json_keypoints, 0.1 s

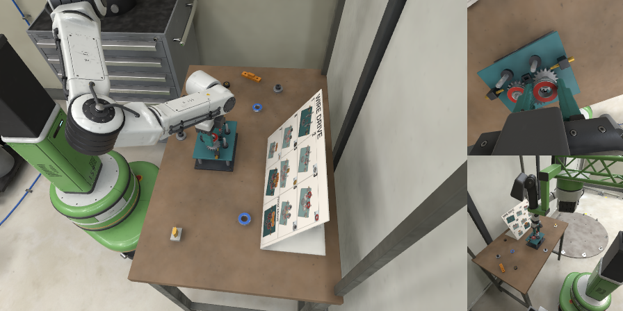R 619 -90 126, 0 0 -100, -30 -95 0, 39. Base. Camera 780 -702 935, -9 55 -83, 100 7 -6
{"arm": {"points": [619.9, -90.5, 245.6, 628.4, -61.9, 125.7, 610.5, -118.2, 125.6]}, "base": [0.0, 0.0, 0.000]}

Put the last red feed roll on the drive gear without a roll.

{"arm": {"points": [619.6, -89.6, 244.3, 627.1, -66.3, 124.2, 612.0, -113.7, 124.4]}, "base": [0.0, 0.0, -0.001]}
